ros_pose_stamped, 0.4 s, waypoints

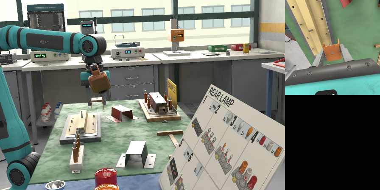R 435 -65 125, 0 0 -100, 95 30 0, 48. Camera 869 -1365 442, -18 96 -21, 98 18 -4
pose: {position: {x: 0.4349, y: -0.0650, z: 0.1253}, orientation: {x: -0.592, y: -0.806, z: -0.001, w: 0.001}}
gripper: {position: 0.0477}

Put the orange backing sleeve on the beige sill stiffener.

pose: {position: {x: 0.3610, y: -0.0248, z: 0.1210}, orientation: {x: -0.595, y: -0.804, z: -0.001, w: 0.002}}
gripper: {position: 0.0379}
